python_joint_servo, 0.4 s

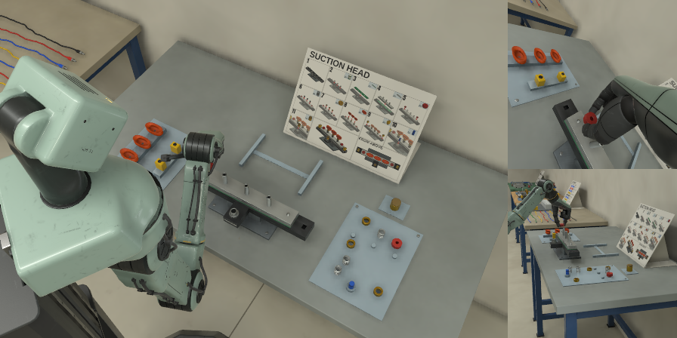R joints -52 5 127 5 -96 -7, 342 392 150, 0 -1 -100, 49 87 -1, 12, tips 20 36 148, 21 79 150, 8 54 76, -14 51 68. Torso joints 730. Base. Camera 104 -464 1326, 24 54 -81, 89 -45 -4
arm.servo_j([-0.905, 0.089, 2.210, 0.087, -1.669, -0.119])
arm.gripper.move(0.012)
arm.move_thumb(0.020, 0.036, 0.148)
arm.move_index(0.021, 0.079, 0.150)
arm.move_middle(0.008, 0.054, 0.076)
arm.move_ring(-0.014, 0.051, 0.068)
torso.move(0.730)
base.move(0.000, 0.000, 0.000)

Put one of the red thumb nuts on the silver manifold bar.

arm.servo_j([-0.925, 0.068, 2.181, 0.081, -1.610, -0.113])
arm.gripper.move(0.000)
arm.move_thumb(0.021, 0.049, 0.145)
arm.move_index(0.023, 0.065, 0.146)
arm.move_ring(-0.013, 0.052, 0.068)
